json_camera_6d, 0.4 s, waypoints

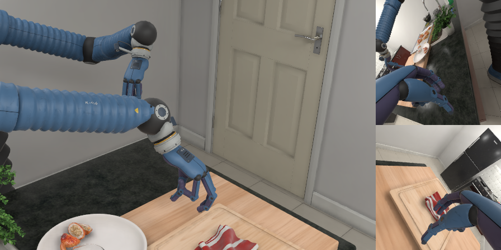R 0 186 1249, -6 89 45, 90 24 -36, 60, tips 15 4 143, 24 79 142, 6 79 142, -9 32 71. L -186 -75 1707, -3 88 47, 19 -46 87, 42, tips 14 -13 144, 24 -70 143, 6 -70 142, -9 -32 71. Camera 1777, 3 -90 -44
{"right": {"position": [0.000, 0.186, 1.249], "rotation": [0.431, -0.386, 0.816, 0.900, 0.245, -0.360], "gripper": 0.060, "thumb": [0.015, 0.004, 0.143], "index": [0.024, 0.079, 0.142], "middle": [0.006, 0.079, 0.142], "ring": [-0.009, 0.032, 0.071]}, "left": {"position": [-0.186, -0.075, 1.707], "rotation": [-0.981, -0.113, 0.159, 0.194, -0.458, 0.868], "gripper": 0.042, "thumb": [0.014, -0.013, 0.144], "index": [0.024, -0.070, 0.143], "middle": [0.006, -0.070, 0.142], "ring": [-0.009, -0.032, 0.071]}}

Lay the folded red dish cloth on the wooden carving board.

{"right": {"position": [-0.024, 0.193, 1.265], "rotation": [0.558, -0.343, 0.756, 0.827, 0.303, -0.473], "gripper": 0.060, "thumb": [0.015, 0.004, 0.143], "index": [0.024, 0.079, 0.142], "middle": [0.006, 0.078, 0.142], "ring": [-0.009, 0.032, 0.071]}, "left": {"position": [-0.186, -0.075, 1.707], "rotation": [-0.981, -0.113, 0.159, 0.194, -0.457, 0.868], "gripper": 0.042, "thumb": [0.015, -0.012, 0.144], "index": [0.024, -0.070, 0.143], "middle": [0.006, -0.069, 0.142], "ring": [-0.009, -0.032, 0.071]}}
